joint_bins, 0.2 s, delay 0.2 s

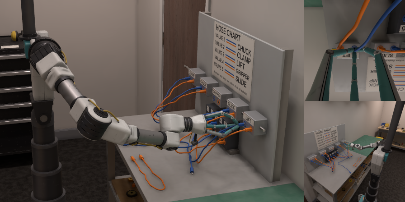R joints 34 65 -59 87 -55 -25 69, 751 -422 216, 99 -1 -12, 7 87 49, 4, tips 0 -9 200, 9 5 201, -6 3 199. Torso joints 455. Base. Camera -142 -2156 1025, 27 90 -34, 96 -29 1

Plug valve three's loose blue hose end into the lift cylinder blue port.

131 125 129 123 128 132 127 0 128 131 127 123 126 125 127 128 129 128 128 128 128
